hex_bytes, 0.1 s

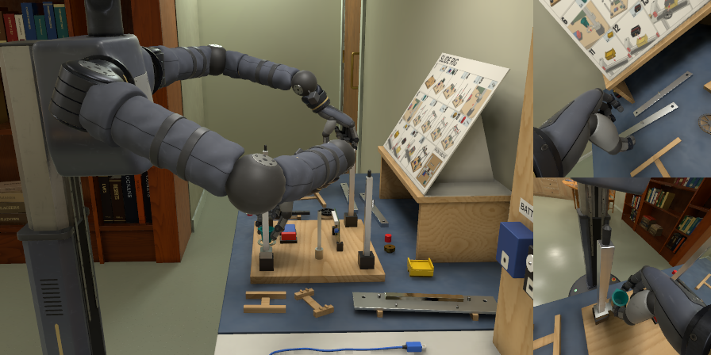R -7 454 1037, -32 91 -28, -73 -5 68, 12, tips 15 28 125, 15 66 126, 6 44 66, -10 41 59, -21 41 54. L 207 389 1461, 0 100 0, -100 0 1, 35, tips 15 -12 124, 15 -81 125, 7 -44 74, -10 -40 66, -21 -39 60. Base. Camera 1362, -1 30 95, 100 2 0

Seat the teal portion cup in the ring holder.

7F97F981C800800800E2D800800800800800800800800800800800800800800800800800800800800800A41800800800800800800800800800800800800800800800800800800
